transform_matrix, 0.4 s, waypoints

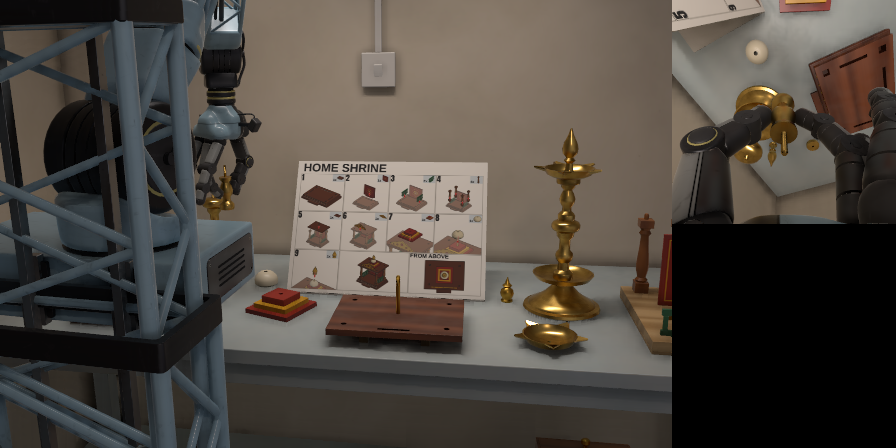R 677 147 230, 0 1 -100, -92 39 1, 23, tips 0 -25 175, 30 99 175, 0 21 177, -30 99 175. Camera -702 -481 521, 93 26 -25, 26 -96 -2
matrix: -0.391 -0.920 -0.002 0.677 -0.920 0.391 0.010 0.147 -0.009 0.006 -1.000 0.230; gripper: 0.023; thumb: 0.000 -0.025 0.175; index: 0.030 0.099 0.175; middle: 0.000 0.021 0.177; ring: -0.030 0.099 0.175

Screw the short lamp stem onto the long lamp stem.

matrix: -0.045 -0.999 -0.019 0.721 -0.999 0.044 0.017 0.180 -0.016 0.020 -1.000 0.265; gripper: 0.008; thumb: 0.000 -0.012 0.170; middle: 0.000 -0.002 0.168
